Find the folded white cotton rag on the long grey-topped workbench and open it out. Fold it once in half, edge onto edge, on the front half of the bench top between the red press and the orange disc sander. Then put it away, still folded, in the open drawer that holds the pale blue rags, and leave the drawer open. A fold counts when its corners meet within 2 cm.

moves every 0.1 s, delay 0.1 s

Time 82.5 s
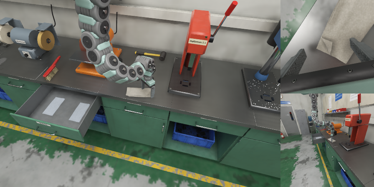C548 R514747481502600499442502581108e491657435

R493489501500528501500
R492490501500530501500
R491491501500531500500
R490491502500531500500
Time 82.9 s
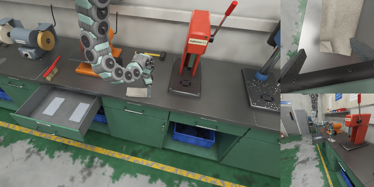C548 R512742481501600499478501598108e486658434

R489492502500531501500e479507508
R489492503500531501500
R488492502500531500500
R490491502500531500500
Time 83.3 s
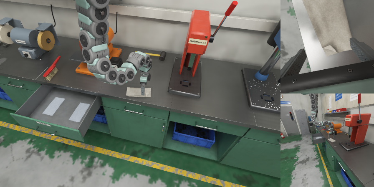C548 R507738482500600499523501597108e478660437

R490492502500531500500
R490493502500530500500
R489493503500530500500
R490492503500530500500
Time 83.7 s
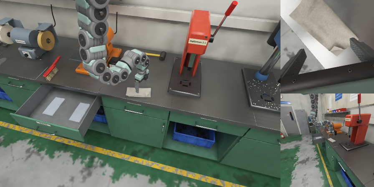C548 R503735483501600499564500577108e469662440

R489493502500530501500
R488494500500530501500
R489493501500530500500e478497513
R489491502500530500500
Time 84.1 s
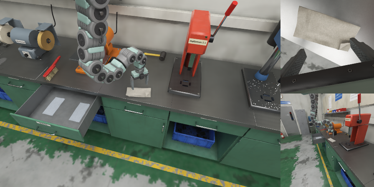C548 R498732483500600500591500541108e461661445

R490491503500530500500
R491493502500528500500
R494496501500518500500
hold
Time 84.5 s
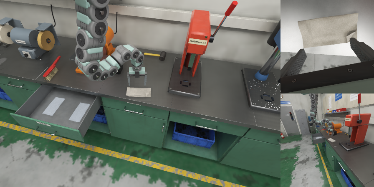C548 R494728484500600500600500499108e452659450

hold
R500500501
R500501501500500500460
R504506501500506499460
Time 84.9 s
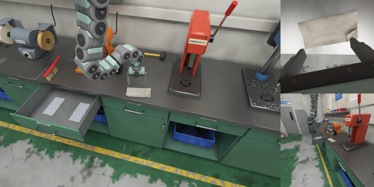C548 R494728484500600500600500498108e452659450

R508510500499512498460
R510512501499514498460
R510511502499515498460
R510510501500515497460
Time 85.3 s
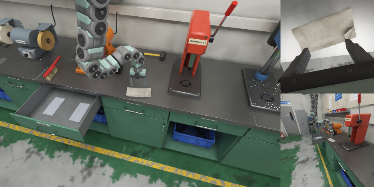C548 R498733485502600498598497479078e452660454

R510511501500515497460
R510513500499515498460
R510512501499515498460
R510511501499515497460
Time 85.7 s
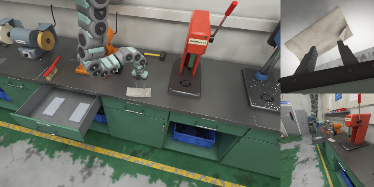C548 R502738485505600496591494460046e452661458

R509511501499515497465
R508511502500515497500
R507512501500515497500
R504514501500509498500
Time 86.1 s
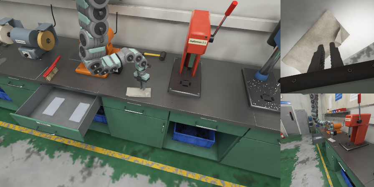C548 R505743486508600494580490441010e453662462

R503514501500503500500
R503514500
R503515501
R500515500
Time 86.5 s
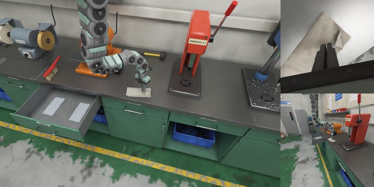C548 R507749486507599493576490436004e455664464

R500512500
R500507500
hold
hold
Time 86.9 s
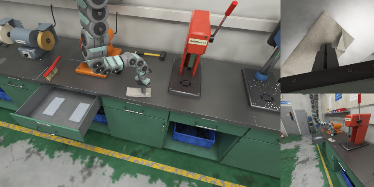C548 R507754486508599493576490436004e456665464

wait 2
R500501500
hold
R500501500
R500502500
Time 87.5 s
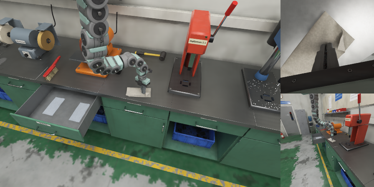C548 R507754486508599493576490436004e456665464

hold
R501501499500500500516
R503501497502500502500
R506501494503500503531
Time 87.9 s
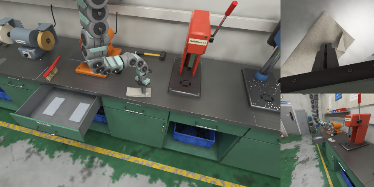C548 R507754486506600495577492436004e457666463

R508501493503500503500
R507501494502500503540
R507501494501500502540
R506501494501500501540
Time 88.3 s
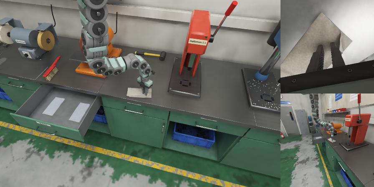C548 R510754483503600498577496436023e460666461

R506501494501500501538
R506501494500500501540
R506501494500500500535
R505501494
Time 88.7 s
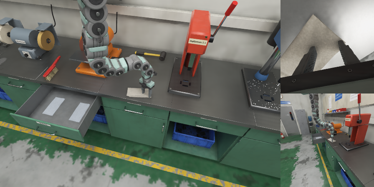C548 R514754481502600499577498436063e464666459

R503501496
hold
hold
hold
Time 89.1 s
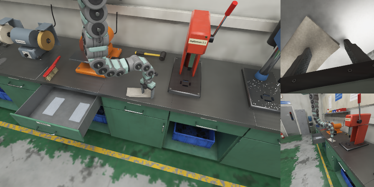C548 R515754480502600499577498436080e465667459

hold
R496489502
R493477504500498501509
R485471506500488501500
R477471506500477500520
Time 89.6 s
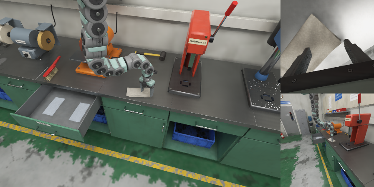C548 R513748481502600499579498438080e463665459

R467474507499471501500
R463475508499469502530
R463475510500468501500
R463478507500470502500
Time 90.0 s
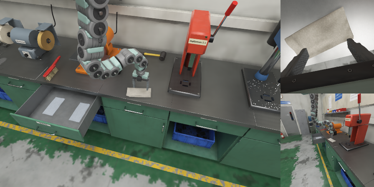C548 R499736484502600500597498476100e455662453

R476487504500481502500
R492495502500493501500
hold
hold
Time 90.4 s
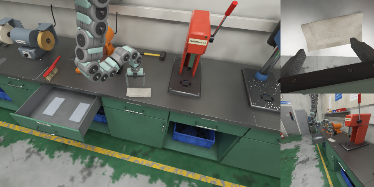C548 R491731485500600500600500499110e452660448

R510506502500501500460
R520512503500501500460
R525513503500501500460
R523513502500501500500
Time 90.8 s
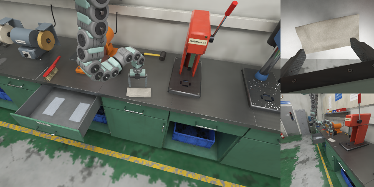C548 R497735486500600500600500498110e455661449

R522515501500502500460
R523515501500502499460
R523516500500501499460
R521517500501501499460
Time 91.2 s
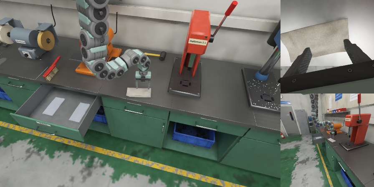C548 R508742487500600499600500495071e465664454

R517519501501501499465
R513519502500501500500
R507519502
R503517502
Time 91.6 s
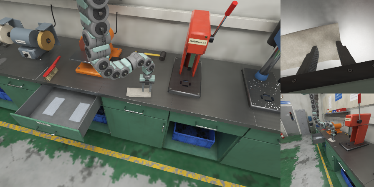C548 R514751487499600499600501494036e471666456

R499511500
R500503501501500499500
hold
hold
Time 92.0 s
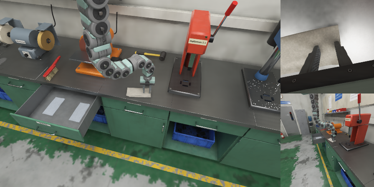C548 R513754487500600500600500494036e471667456

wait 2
R500501500
R500502500
R500502500
R500502500
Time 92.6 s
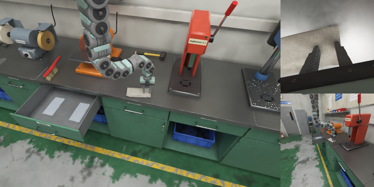C548 R514754487500600500600500494036e471667455

hold
R500502499500500500491
R499502500
R497502500500500500490
hold
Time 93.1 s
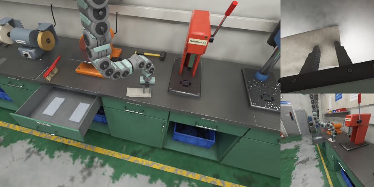C548 R514754488501600500600499494035e470667455

R496502499500500501490
R496502499500500501490
R495502499500500501490
R495502500499500500492
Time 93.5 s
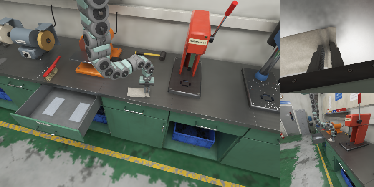C548 R513754488500600500600500494015e470667455

R495503500499500500493
R495503500500500501500
R495502499
hold
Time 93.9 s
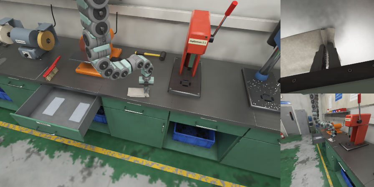C548 R512754488501600500600499494008e469667455

hold
hold
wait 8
R500500500500500500500
hold
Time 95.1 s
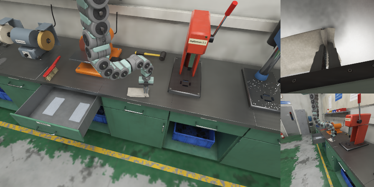C548 R512754488500600500600500494007e469667455

hold
hold
R500500500
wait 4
R500500500500500500497
hold
hold
hold
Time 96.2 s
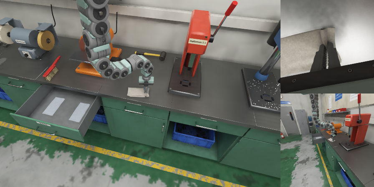C548 R512754488500600500600500494006e469667455

hold
R500501500500500500503
R500501500500500500495
hold
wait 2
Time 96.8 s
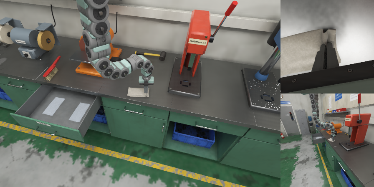C548 R512754488500600500600500494003e469667455

hold
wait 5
R496493498
R493486498
R492481499
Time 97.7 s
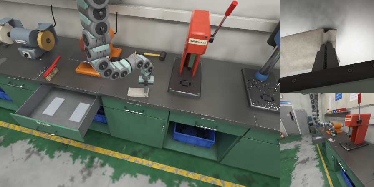C548 R510751487500600500600500494003e467667454

R495476501
R496474501
R497476501
R497486500
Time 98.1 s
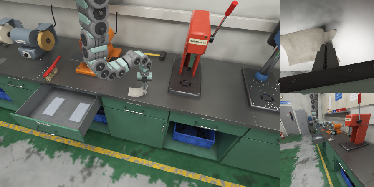C548 R508742488501600501600499494003e465664453

R499495500
hold
hold
hold
R499485506502500499500
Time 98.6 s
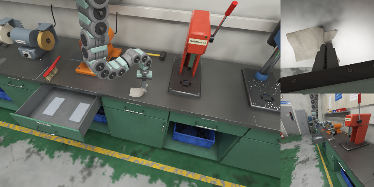C548 R508739488500600500600500494003e465663454

R498469513504499497500
R494460521505498496500
R489459526506498495500
R482462532508497494500
